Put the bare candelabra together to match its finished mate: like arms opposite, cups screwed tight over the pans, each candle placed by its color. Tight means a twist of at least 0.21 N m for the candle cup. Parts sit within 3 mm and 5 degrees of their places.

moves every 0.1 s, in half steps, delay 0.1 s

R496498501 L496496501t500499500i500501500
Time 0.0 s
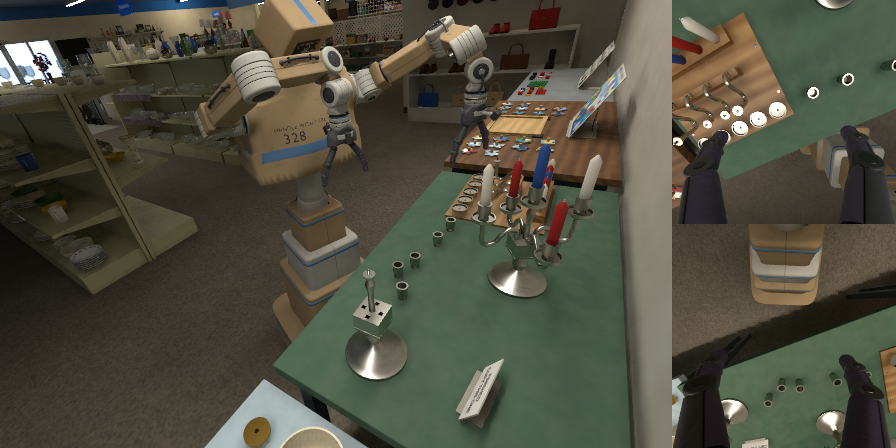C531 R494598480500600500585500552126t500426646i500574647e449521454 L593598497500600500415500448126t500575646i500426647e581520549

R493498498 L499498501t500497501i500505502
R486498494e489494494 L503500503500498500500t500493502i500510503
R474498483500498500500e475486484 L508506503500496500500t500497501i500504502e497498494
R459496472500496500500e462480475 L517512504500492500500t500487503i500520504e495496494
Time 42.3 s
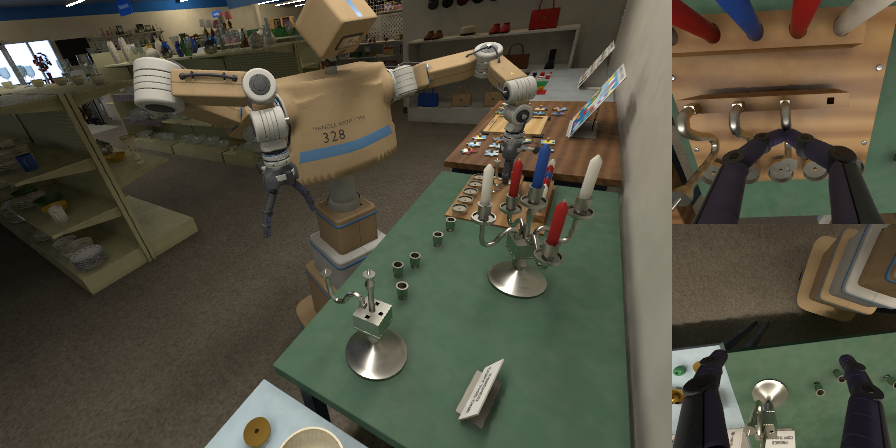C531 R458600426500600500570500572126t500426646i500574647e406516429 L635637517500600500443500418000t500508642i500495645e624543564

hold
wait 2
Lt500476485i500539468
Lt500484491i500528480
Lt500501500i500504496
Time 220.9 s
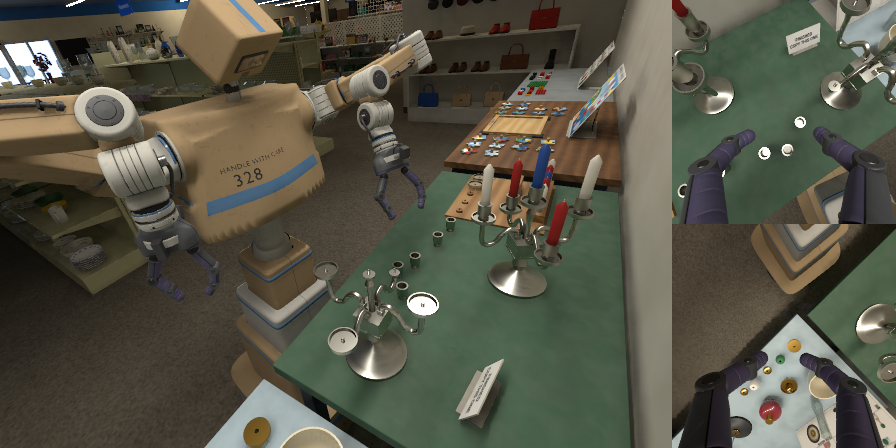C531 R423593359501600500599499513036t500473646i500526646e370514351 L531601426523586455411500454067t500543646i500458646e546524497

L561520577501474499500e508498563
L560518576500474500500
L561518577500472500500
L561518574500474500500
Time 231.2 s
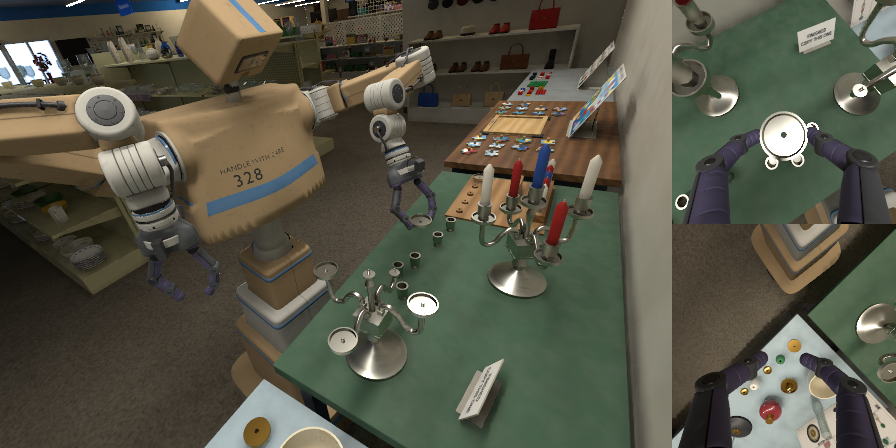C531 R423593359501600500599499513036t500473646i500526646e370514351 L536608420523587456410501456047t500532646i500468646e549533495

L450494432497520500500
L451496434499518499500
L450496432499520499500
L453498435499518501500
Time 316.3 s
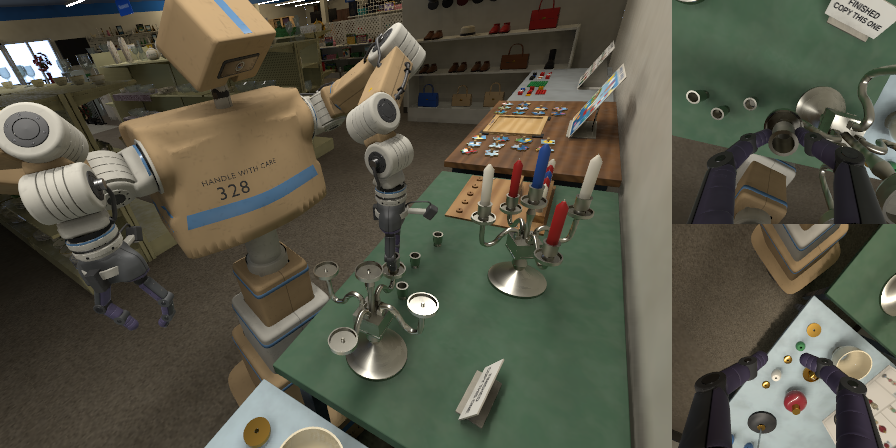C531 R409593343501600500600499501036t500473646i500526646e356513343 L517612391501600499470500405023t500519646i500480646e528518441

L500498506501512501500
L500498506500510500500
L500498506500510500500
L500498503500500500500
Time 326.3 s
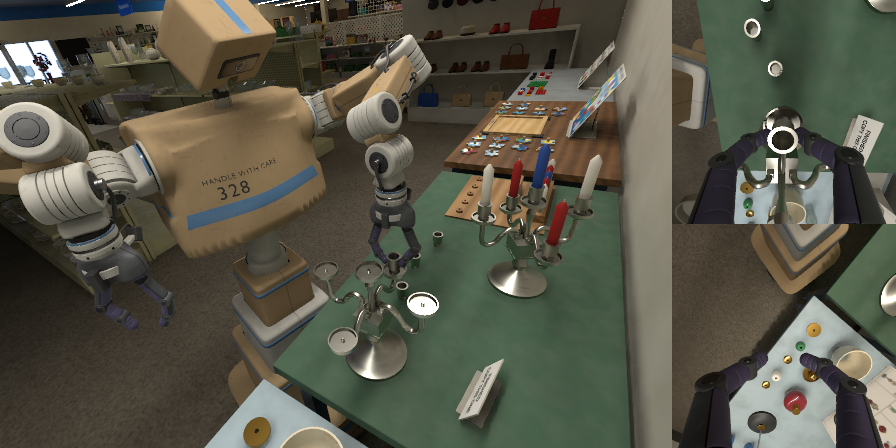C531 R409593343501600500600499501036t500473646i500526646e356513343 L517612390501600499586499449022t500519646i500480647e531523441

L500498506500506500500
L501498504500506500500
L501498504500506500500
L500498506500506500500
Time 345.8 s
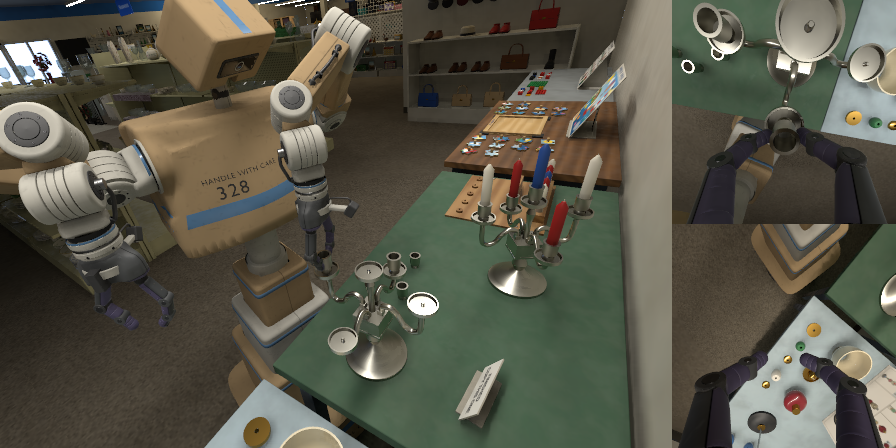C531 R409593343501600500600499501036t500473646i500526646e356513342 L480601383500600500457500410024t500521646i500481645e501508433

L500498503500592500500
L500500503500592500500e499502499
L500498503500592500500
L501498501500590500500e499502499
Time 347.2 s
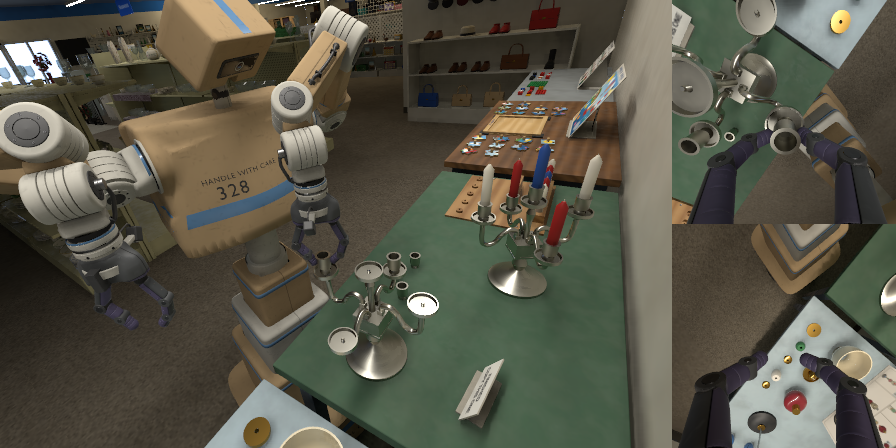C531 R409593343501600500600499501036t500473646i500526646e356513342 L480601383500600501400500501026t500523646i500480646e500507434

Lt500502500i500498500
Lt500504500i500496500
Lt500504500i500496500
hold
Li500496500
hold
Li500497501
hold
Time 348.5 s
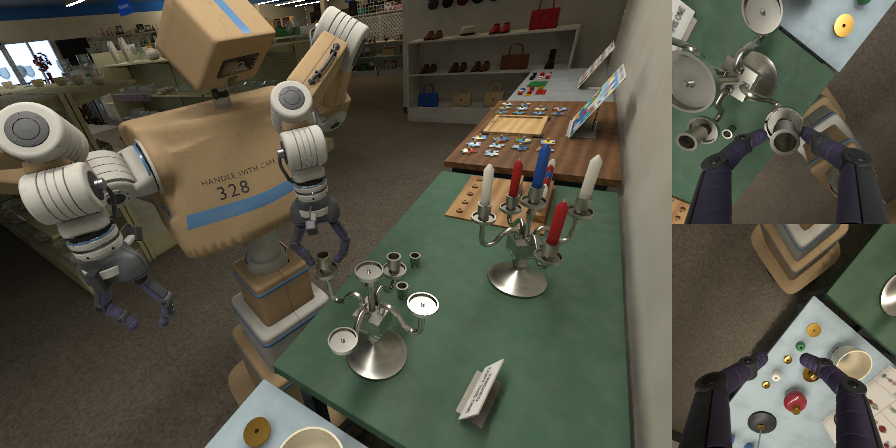C531 R409593343501600500600499501036t500473646i500526646e356513342 L480601383500600501400500494038t500527646i500473647e500507434

L500498503499424499500
L500498503499404501500
L500498503499392501500
L500498503500392500500
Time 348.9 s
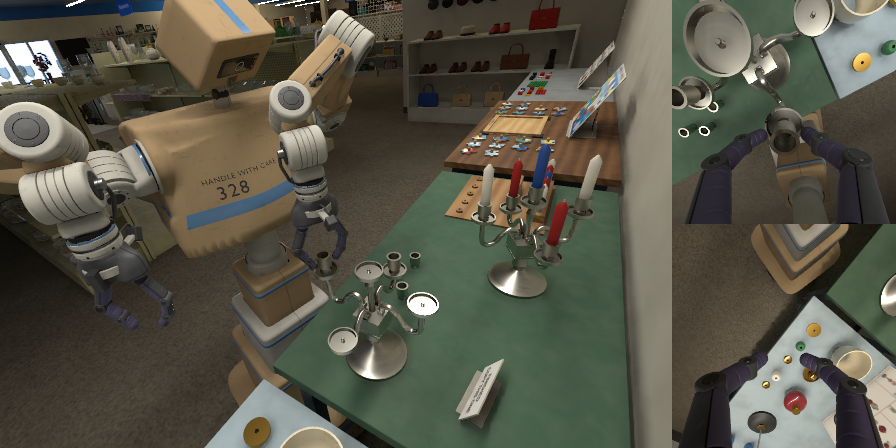C531 R409593343501600500600499501036t500473646i500526646e356513342 L480601383500600500417500444038t500528646i500473647e503510432

L500498503500392500500
L500498503500388500500
L501496504500390500500
L501498504500390500500
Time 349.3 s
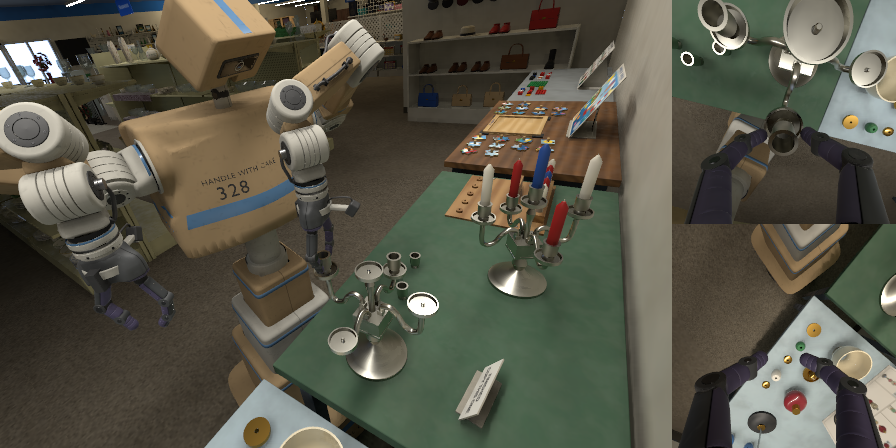C531 R409593343501600500600499501036t500473646i500526646e356513342 L480601383500600500481500402038t500528646i500473647e506515431

L501498504500388500500e497508494
L498498504500390500500e492502497
L498498504500392500500e492500497
L498498504500388500500e495502497
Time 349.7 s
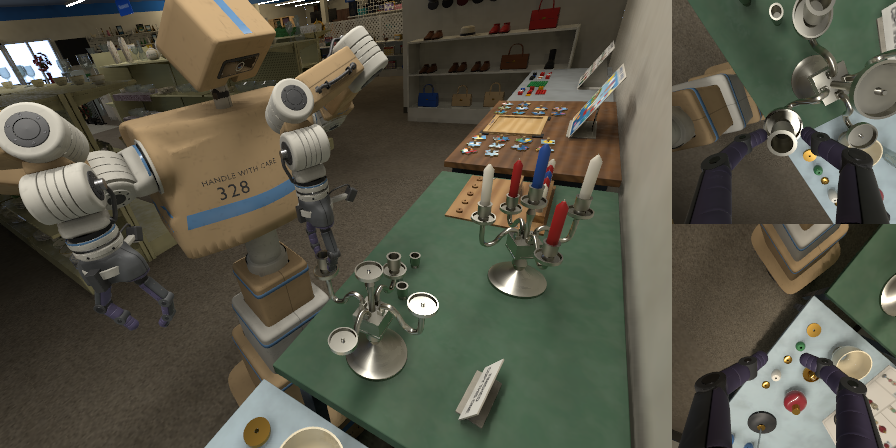C531 R409593343501600500600499501036t500473646i500526646e356514343 L481601383500600500564500423038t500528646i500473647e507517430

L500498503500390500500e497502497
L501498504500390500500e497500497
L501498504500390500500e497502497
L501498504500390500500e497502497
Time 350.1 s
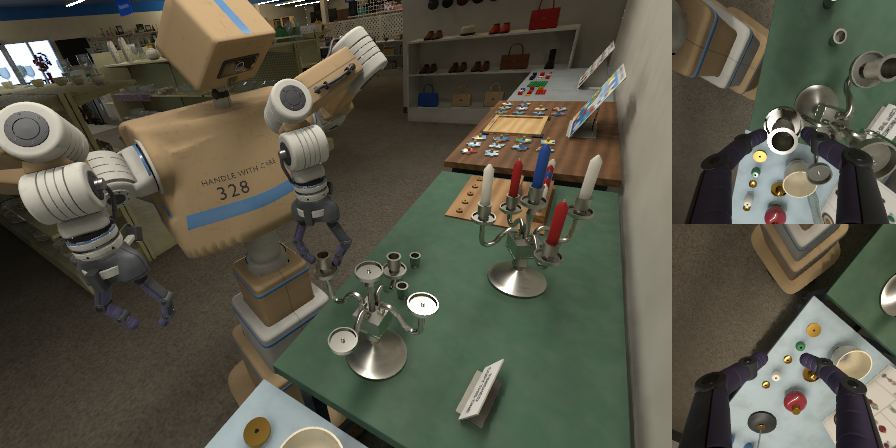C531 R409593343501600500600499501036t500473646i500526646e356513342 L481601384500600500598500482038t500528646i500473647e507517430

L500498503500388500500e499502499
L500498503500392500500e499502499
L500498503500390500500e497502500
L500498503499388499500e499502499
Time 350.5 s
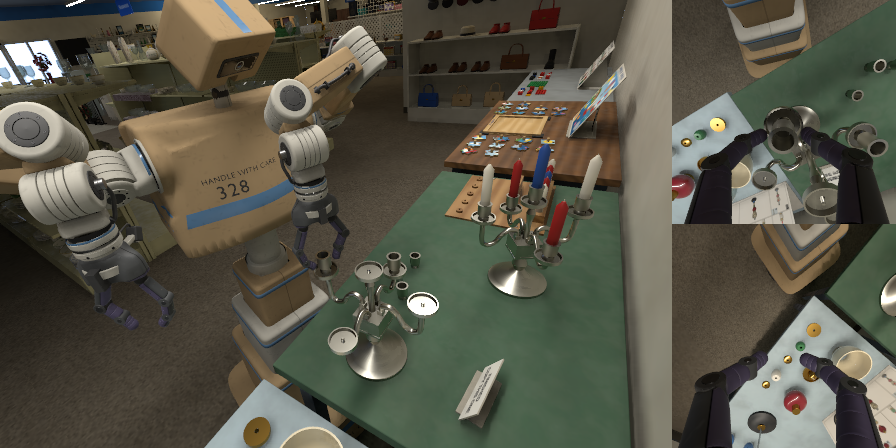C531 R409593343501600500600499501036t500473646i500526646e356513342 L480601384500600500582500557038t500528646i500473647e507517429

L501496504499390499500e499502499
L501496504499394501500e503506497
L500498503499414501500e500502500
L500498503500436500500e496500498
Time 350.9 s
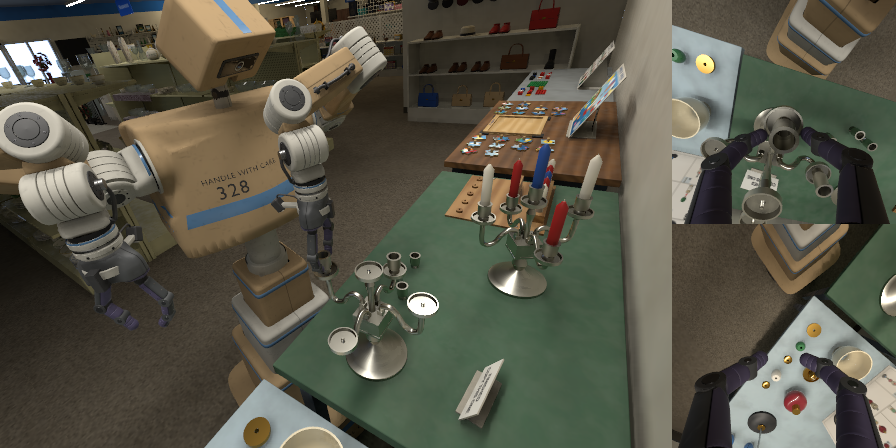C531 R409593343501600500600499501036t500473646i500526646e356513342 L480601384501600500518500598038t500528646i500473647e507517429

L500498506500464500500
hold
hold
Lt500495500i500505500
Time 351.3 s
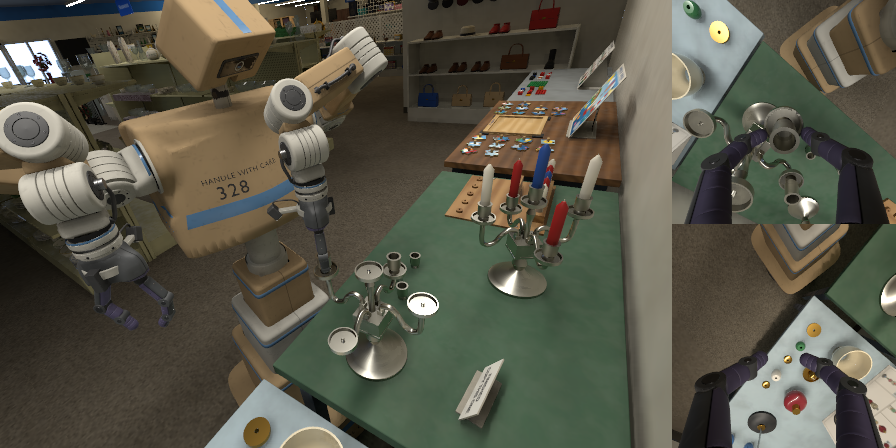C531 R409593343501600500600499501036t500473646i500526646e356513342 L480601384500600500487500599038t500528646i500473647e508517429

L500498503
Lt500495500i500505500
Lt500495500i500505500
Lt500498500i500505500
Lt500501500i500502500
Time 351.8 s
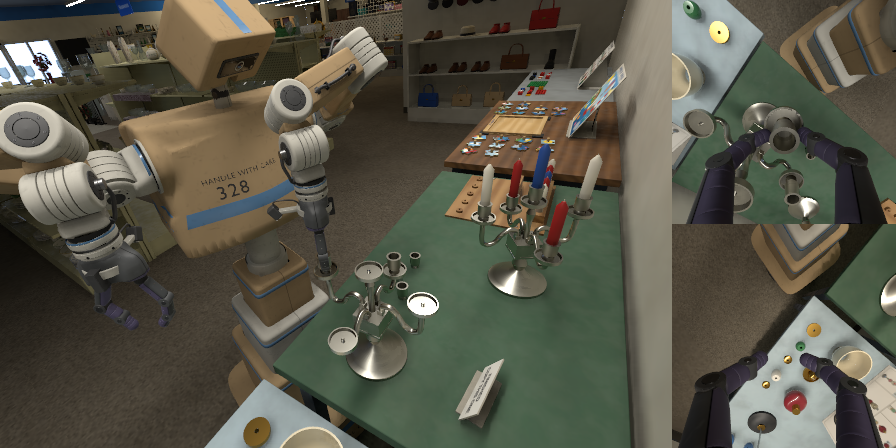C531 R409593343501600500600499501036t500473646i500526646e356513342 L480601384500600500487500599027t500522646i500478647e507517429

Lt500496499i500506498
Lt500491497i500511496
Lt500488496i500515495
Li500514495
Li500515495
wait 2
L500498503500510500500
L500498503500526500500
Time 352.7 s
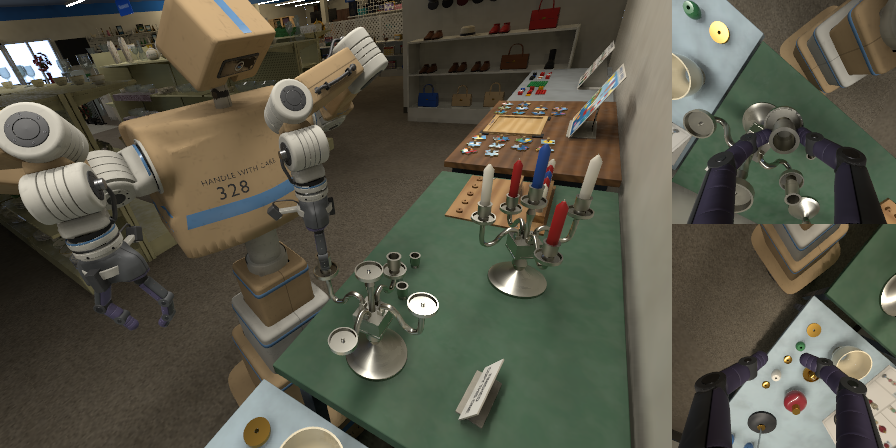C531 R409593343501600500600499501036t500473646i500526646e356513342 L480601384500600500488500599024t500521646i500480646e508517429

L501498504500550500500
L501498504500572500500
L501500504500584500500
L500500503500590500500
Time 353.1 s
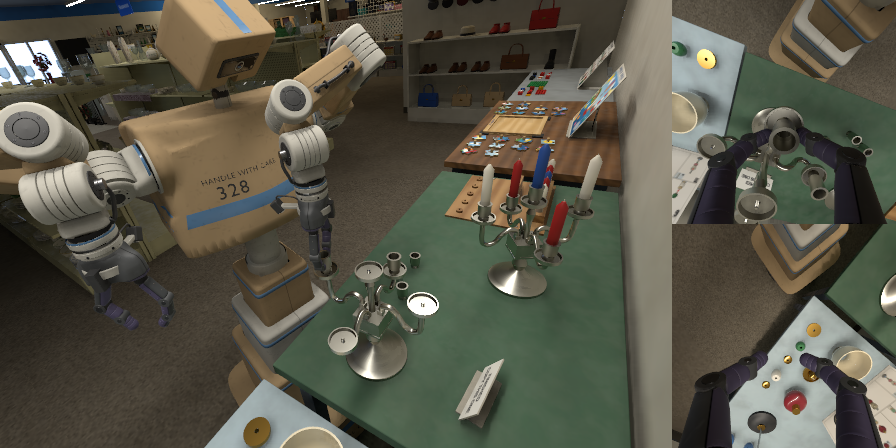C531 R409593343501600500600499501036t500473646i500526646e356513342 L480601384500600500528500596024t500521646i500480646e507516430

L500500503500592500500
L500500503500592500500
L501500504500592500500
L501498504500590500500
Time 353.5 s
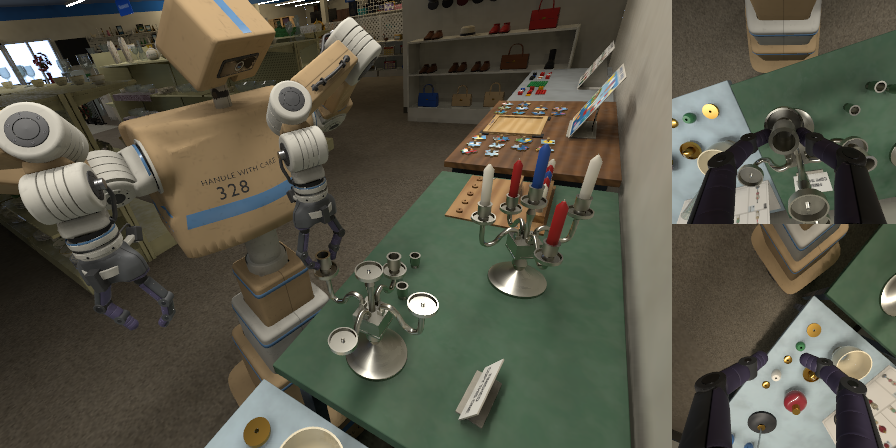C531 R409593343501600500600499501036t500473646i500526646e356513342 L480601384500600500581500559024t500521646i500480646e505513431

L500498503500590500500
L500498503500590500500
L501500504500592500500e496500501
L503498503500590500500
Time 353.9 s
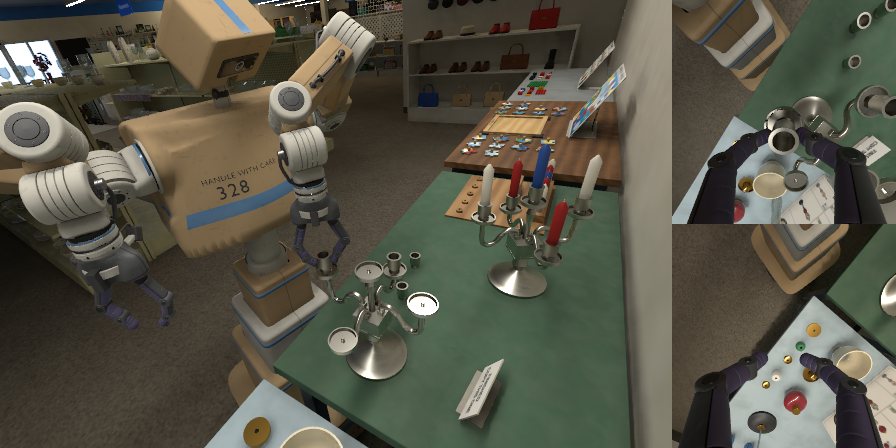C531 R409593343501600500600499501036t500473646i500526646e356513342 L480601384500600500600500498024t500520646i500480646e502510432

L501498501500590500500e500502497
L501498501500590500500
L500500503500592500500e500502497
L501500504500592500500
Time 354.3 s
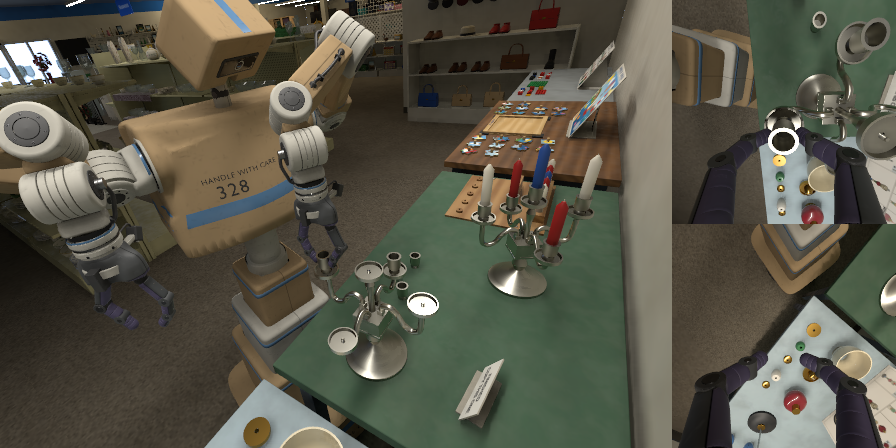C531 R409593343501600500600499501036t500473646i500526646e356513342 L481601383500600500579500439024t500520645i500479647e502510432

L501500504500592500500e499502499
L503498503500592500500
L501498501500590500500e497502500
L501498501500592500500
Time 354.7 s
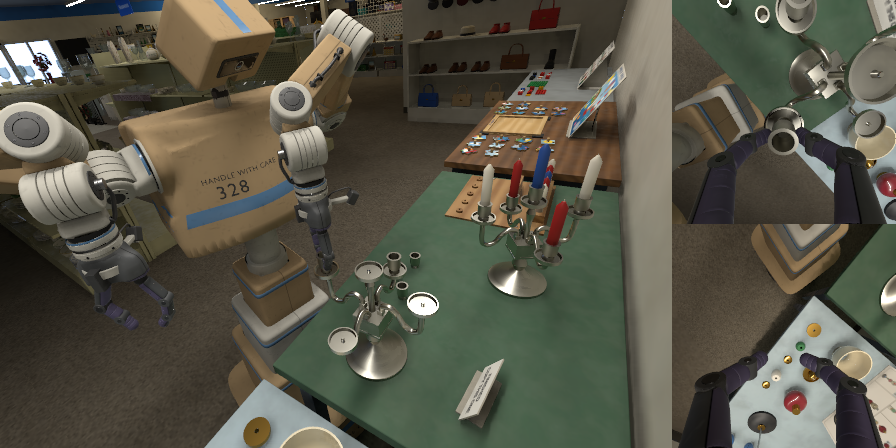C531 R409593343501600500600499501036t500473646i500526646e356513342 L481601384500600500525500403024t500520645i500479647e502509433

L501500501500590500500e499502499
L501498501500590500500
L501498501499590501500e499502499
L501498501499592501500e500502500
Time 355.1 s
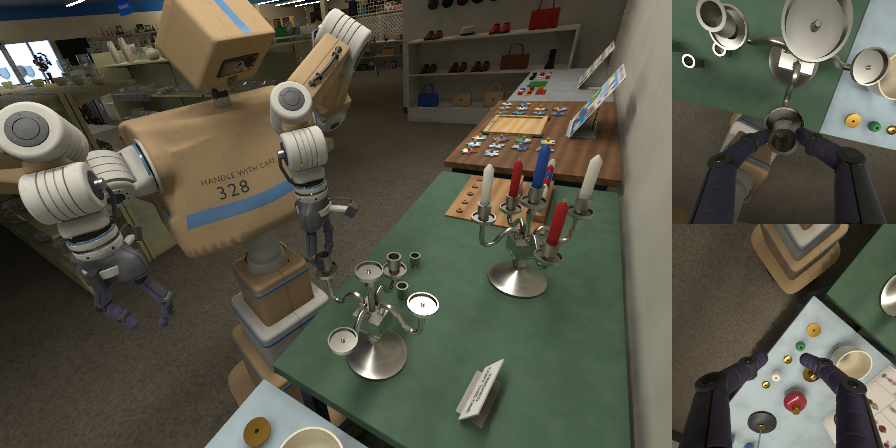C531 R409593343501600500600499501036t500473646i500526646e356513342 L480601383500600501461501408024t500520645i500479647e501508433

L500498503500500500500e499502499
hold
hold
hold
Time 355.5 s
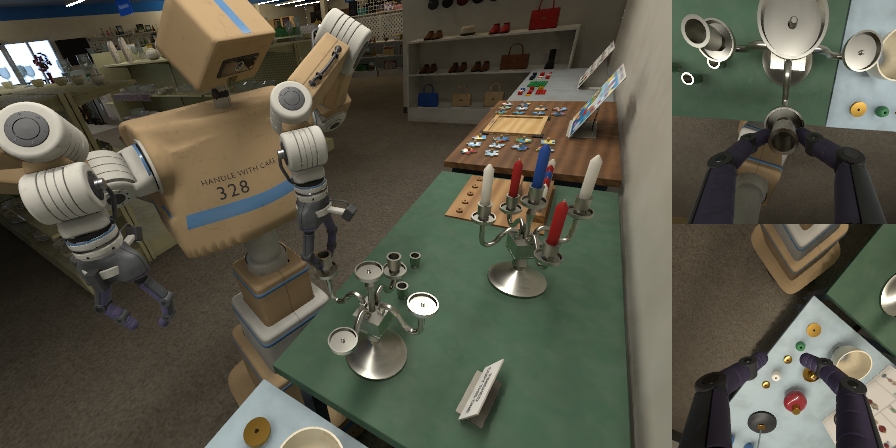C531 R409593343501600500600499501036t500473646i500526646e356513342 L480601383500600501454501411024t500520645i500479647e501508433

hold
Lt500491498
Lt500496499i500507498
Lt500501500i500499500
Lt500502500i500497500
Lt500504500i500496500
Lt500512500i500488500
Lt500516500i500485500
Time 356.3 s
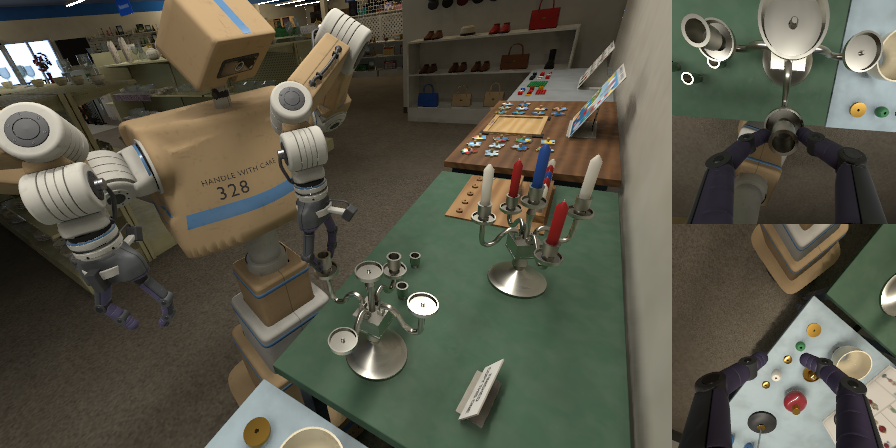C531 R409593343501600500600499501036t500473646i500526646e356513342 L480601383500600501454501411029t500523646i500477647e501508433

hold
hold
Lt500502500
hold
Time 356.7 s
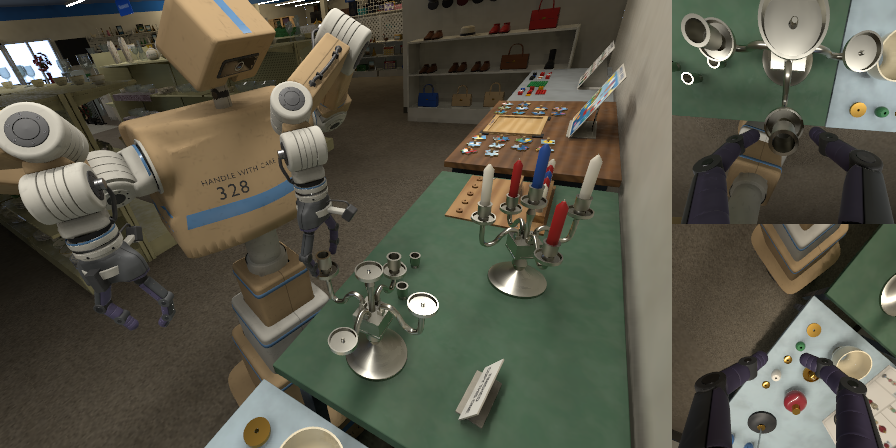C531 R409593343501600500600499501036t500473646i500526646e356513342 L480601383500600501454501411059t500538646i500462647e501508433

hold
L501498504
L504498507 B500500498
L508498509500498500500 B500499495
L512496513500496500500 B500498491
L516496518500494500500 B501497488
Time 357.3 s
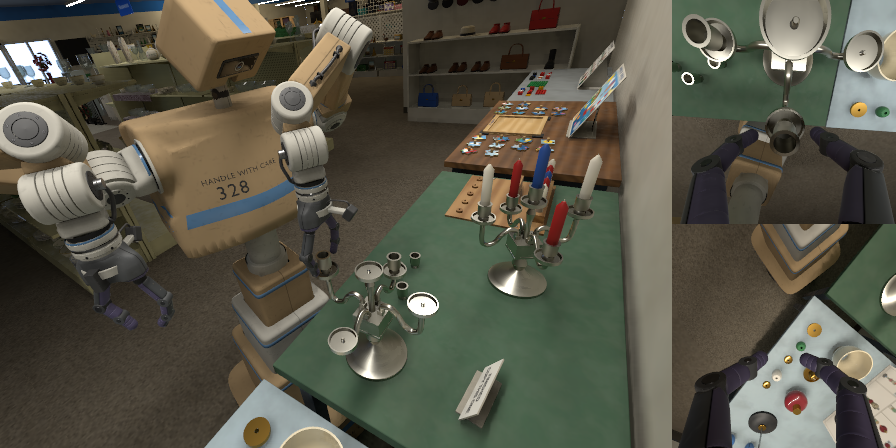C531 R409593343501600500600499500036t500473646i500526646e355513343 L481601384500600501454501411060t500539646i500462647e501508433

L519498521500494500500 B501496485
L523498523500492500500 B500495482
L526498525500492500500 B500495480
L527496530500492500500 B501495478
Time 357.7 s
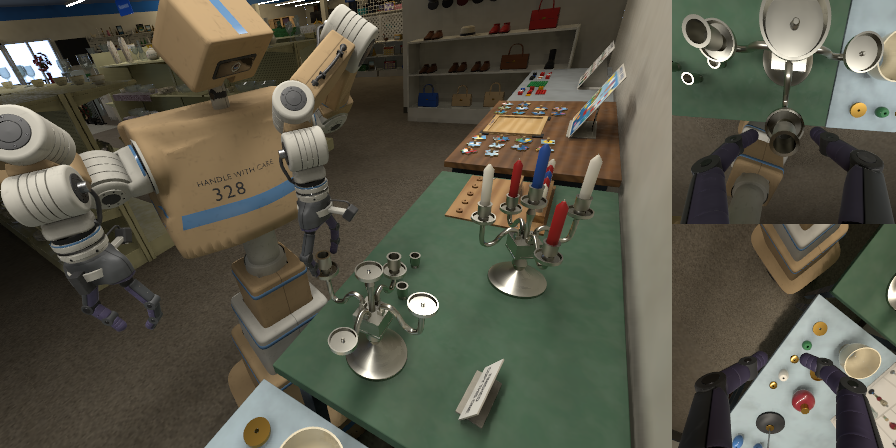C531 R403593343501600500600499496036t500473646i500526646e350513345 L481601383500600501454501411060t500539646i500462647e504507431

L528498528500490500500 B501495478
L531498529500490500500 B501494476
L528498528500492500500 B501494477
L525498528500492500500 B501495477
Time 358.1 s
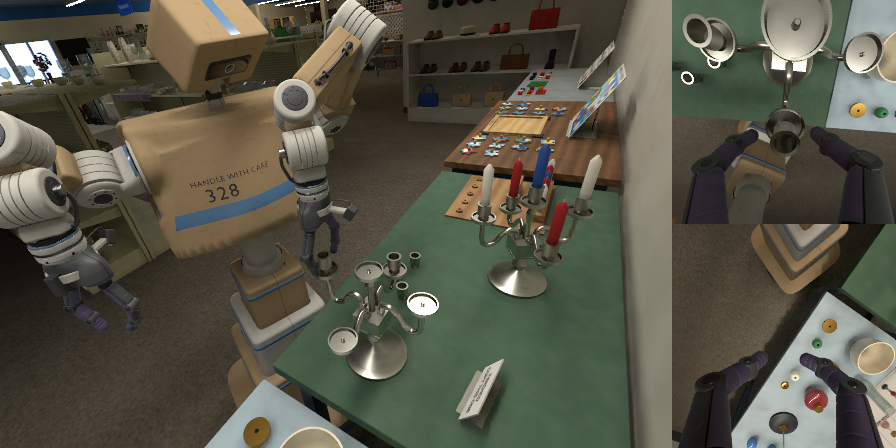C531 R395593343501600500599499490036t500473646i500526646e342513348 L481601383500600500454500411060t500539646i500462647e508506428

L525498528500492500500 B500495479
L526498525500492500500 B500495480
L522496521501492499500 B501496483
L519498518501494499500 B501497485
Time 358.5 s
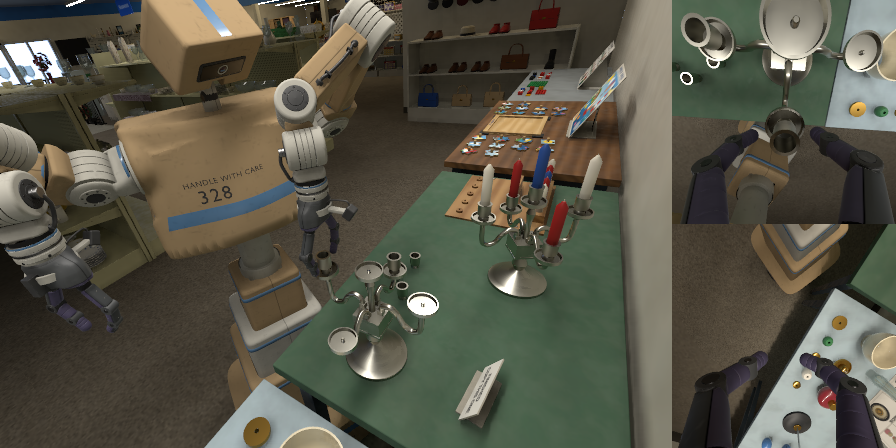C531 R386593344501600500599499483036t500473646i500526646e334513352 L480601384500600500454500411060t500539646i500462647e511505425

L516498515500496500500 B500497488
L512498513 B500498492
L505496509500498500500 B500499496
hold
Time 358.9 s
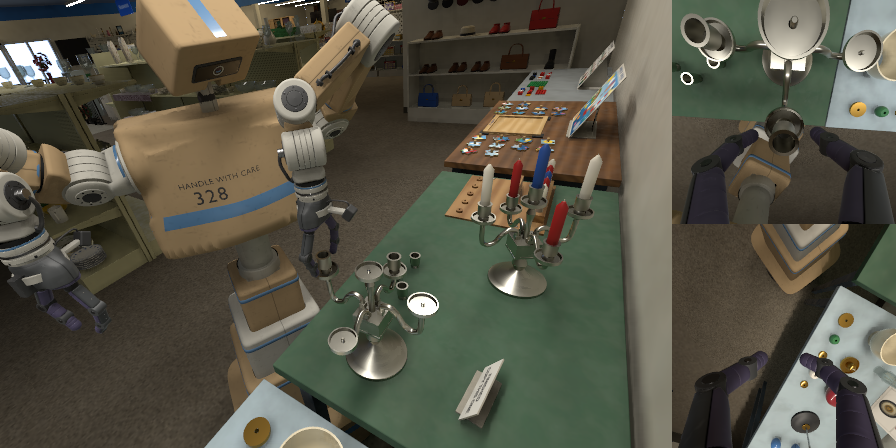C531 R382593345501600500598499480036t500473646i500526646e330513355 L480601383500600500453500411060t500539646i500462647e512504423

hold
hold
L498498504500488500500t500495500i500505500
L497498505500476500500t500490500i500510500
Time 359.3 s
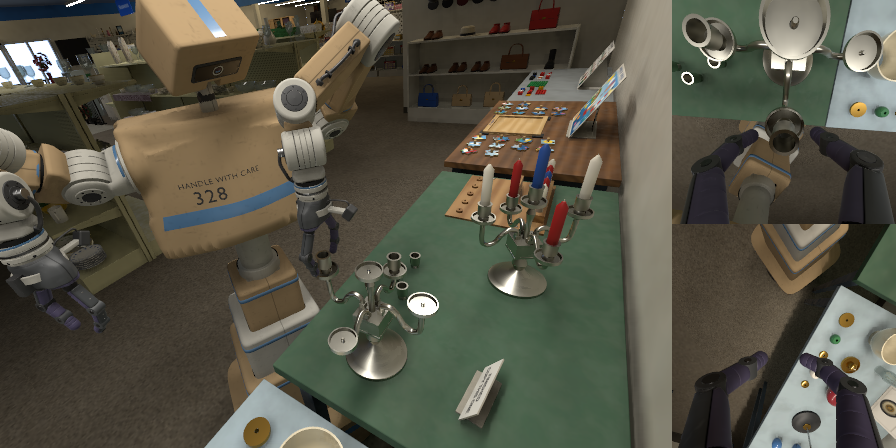C531 R382593345501600500598499480036t500473646i500526646e329513355 L480601383500600501454501411060t500539646i500462647e512504422

L497498505500462500500t500497500i500505500
L500498503500450500500t500496500i500504500
L500498503500428500500t500498499i500503499
L500500503500408500500t500493499i500509498
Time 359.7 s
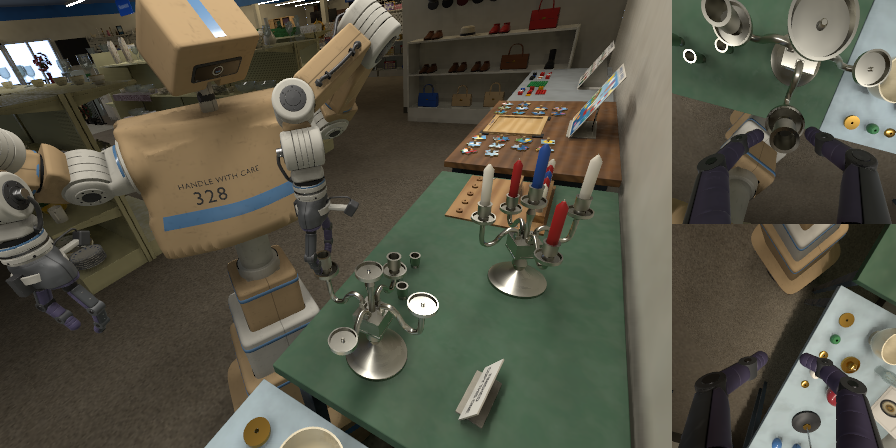C531 R382593345501600500598499480036t500473646i500526646e329513355 L480601384500600501478501403047t500533646i500469647e513505422

L500498503499398499500t500499500i500503500e507512493
L501498504499394499500t500496500i500507499e506510495
L501496504500396500500t500499500i500501500e507512493
L503498503500394500500t500500501i500498501e509516492
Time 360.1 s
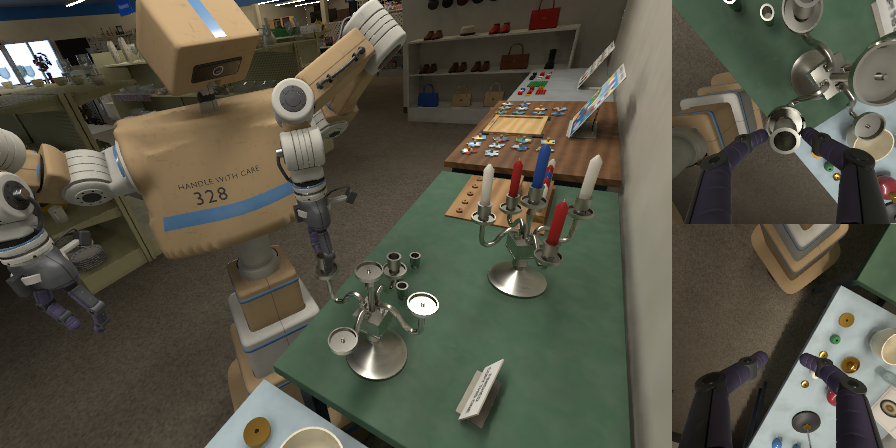C531 R382593345501600500598499480036t500473646i500526646e329513355 L480601384500600500545500411038t500528646i500474646e515508421

L501498501500396500500e508516491
L500498503500396500500i500497501e506516492
L500498503500394500500e506516492
L500498503500396500500e506516492
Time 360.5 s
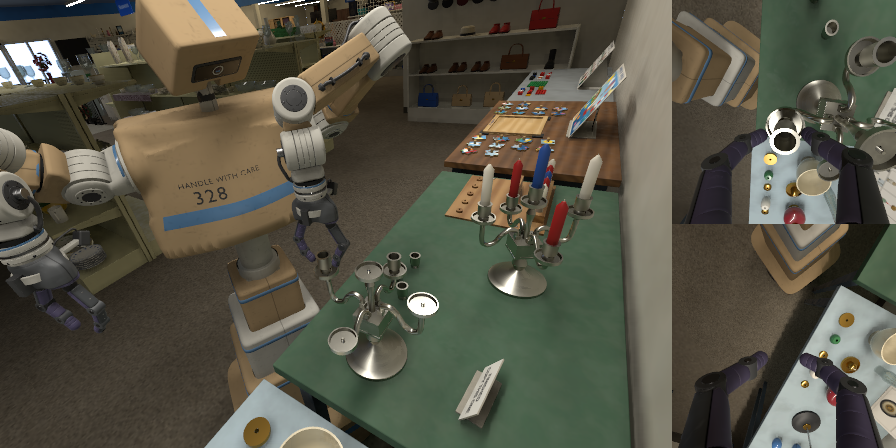C531 R382593345501600500598499480036t500473646i500526646e329513355 L480601384500600500594500467039t500528647i500473647e517511419

L500498503500394500500e506514492
L500498503499396499500
L503498503499396499500
L501498504500396500500e497500500
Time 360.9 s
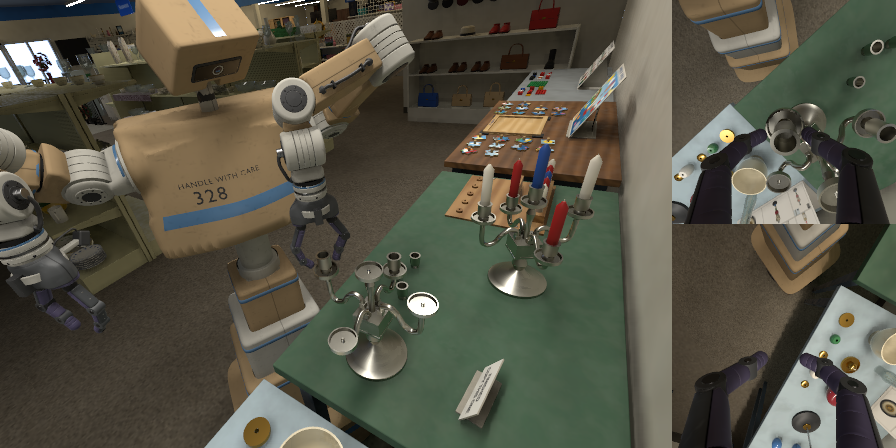C531 R382593345501600500598499480036t500473646i500526646e329513355 L480601384500600500592500540039t500528647i500473647e519513418

L501498504500398500500e496496501
L501498504500398500500e500504497
L500498503500416500500
L501498501500436500500
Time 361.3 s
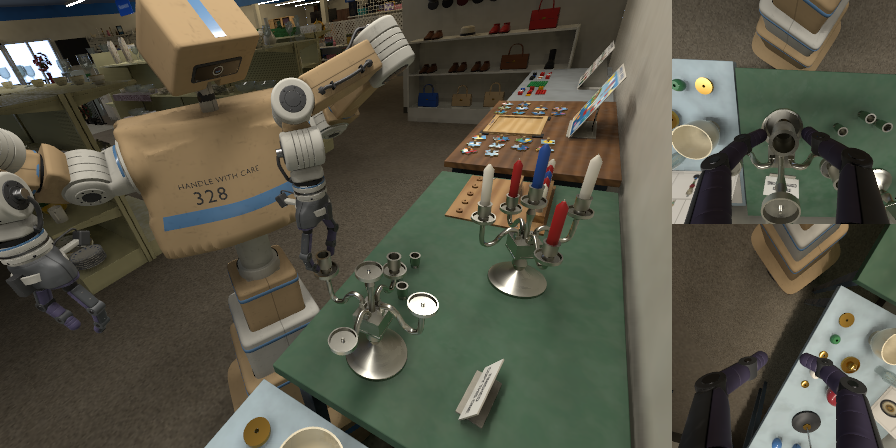C531 R381593345501600500598499480036t500473646i500526646e329513355 L480601384501600500541499591039t500528647i500473647e519514418

L500498503500468500500
hold
hold
L501498504499500501500t500494500i500505500
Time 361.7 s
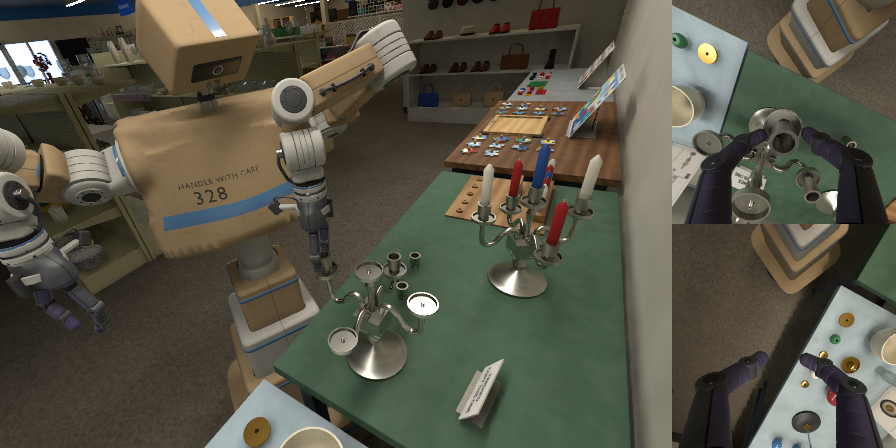C531 R382593345501600500598499480036t500473646i500526646e329513355 L480601384500600501513499599039t500528647i500473647e519515417

hold
Lt500494500i500505500
Lt500494500i500505500
Lt500494500i500505500
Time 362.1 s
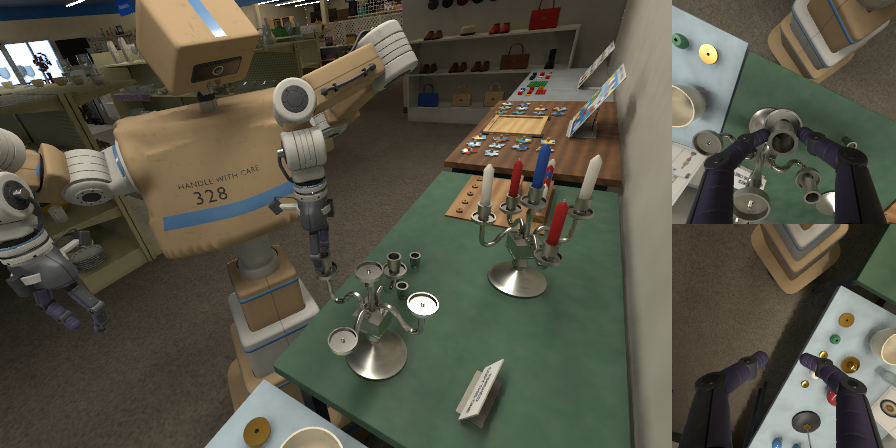C531 R382593345501600500598499480036t500473646i500526646e329513355 L480601384500600500513500599030t500523647i500477647e520516417

Lt500494500i500501500
Lt500496498i500506498
Lt500493497i500512496
Lt500490496i500518494
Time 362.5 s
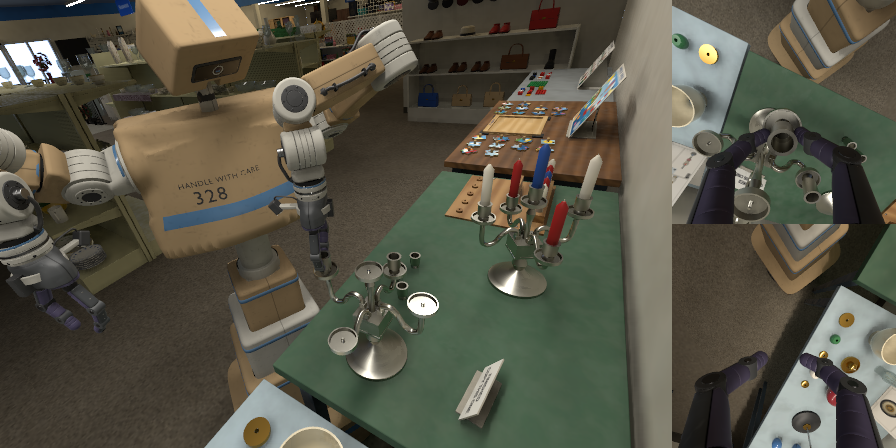C531 R382593345501600500598499480036t500473646i500526646e329513355 L480601384500600500513500599025t500519647i500477647e520515417

Lt500490496i500516494
Lt500489496i500516494
hold
Li500516495
L501498501500502500500
L501498501500520500500
L500498503500540500500
L500500503500566500500
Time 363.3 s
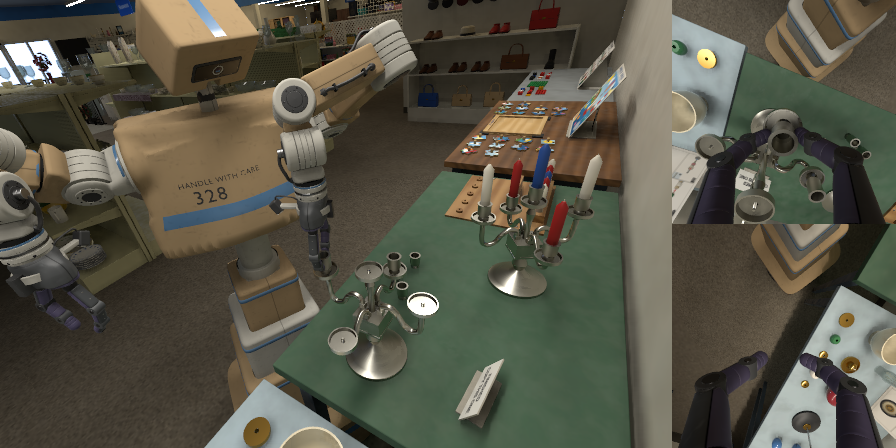C531 R382593345501600500598499480036t500473646i500526646e329513355 L480601384500600500522500598024t500519646i500479647e520515417

L501500504500586500500
L501500504500596500500
L500500503500596500500
L500498503500596500500
